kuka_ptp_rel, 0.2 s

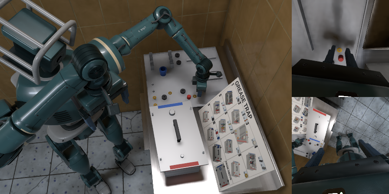R joints 133 3 -79 67 -52 115 -103, 351 29 562, 0 0 -100, 0 -100 0, 110. L joints 41 95 -75 92 93 -56 36, 298 572 53, 0 0 -100, 63 -78 0, 32. Torso joints 493. Base. Camera 703 -107 1144, -45 34 -83, 69 72 -7

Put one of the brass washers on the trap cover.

L: PTP_REL {A1 -0.12, A2 -0.04, A3 -0.13, A4 -0.06, A5 0.00, A6 0.26, A7 -0.03}
